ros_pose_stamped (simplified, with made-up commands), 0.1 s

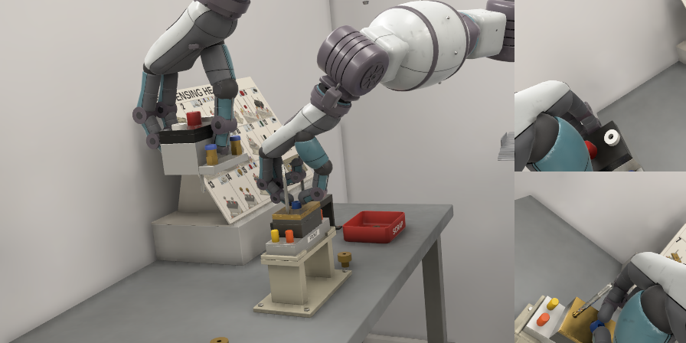R 794 276 152, 1 -7 -100, 99 16 0, 1, tips 25 42 133, 27 70 136, 9 55 81. L 749 540 306, 1 0 -100, -99 -17 -1, 44, tips 21 -25 153, 29 -89 154, 6 -90 154. Camera 199 1113 404, 61 -77 -18, -79 -60 -11
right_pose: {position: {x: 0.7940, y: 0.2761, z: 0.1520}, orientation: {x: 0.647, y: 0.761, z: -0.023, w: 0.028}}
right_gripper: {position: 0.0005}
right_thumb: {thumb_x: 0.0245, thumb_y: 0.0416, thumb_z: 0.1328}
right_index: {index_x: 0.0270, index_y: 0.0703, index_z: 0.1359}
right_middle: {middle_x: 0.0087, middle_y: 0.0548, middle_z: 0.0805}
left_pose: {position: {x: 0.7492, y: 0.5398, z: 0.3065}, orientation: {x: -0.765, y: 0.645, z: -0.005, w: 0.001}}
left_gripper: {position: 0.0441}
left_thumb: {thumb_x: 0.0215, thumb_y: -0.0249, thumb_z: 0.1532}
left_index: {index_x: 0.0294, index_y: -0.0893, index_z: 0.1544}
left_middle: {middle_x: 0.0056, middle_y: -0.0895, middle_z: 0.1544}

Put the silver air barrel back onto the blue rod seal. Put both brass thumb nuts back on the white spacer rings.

right_pose: {position: {x: 0.7935, y: 0.2758, z: 0.1527}, orientation: {x: 0.647, y: 0.761, z: -0.023, w: 0.028}}
right_gripper: {position: 0.0000}
right_thumb: {thumb_x: 0.0245, thumb_y: 0.0426, thumb_z: 0.1328}
right_index: {index_x: 0.0270, index_y: 0.0693, index_z: 0.1359}
right_middle: {middle_x: 0.0087, middle_y: 0.0548, middle_z: 0.0804}
left_pose: {position: {x: 0.7486, y: 0.5394, z: 0.3092}, orientation: {x: -0.765, y: 0.645, z: -0.005, w: 0.001}}
left_gripper: {position: 0.0295}
left_thumb: {thumb_x: 0.0229, thumb_y: -0.0509, thumb_z: 0.1472}
left_index: {index_x: 0.0290, index_y: -0.0719, index_z: 0.1504}
left_middle: {middle_x: 0.0057, middle_y: -0.0804, middle_z: 0.1513}
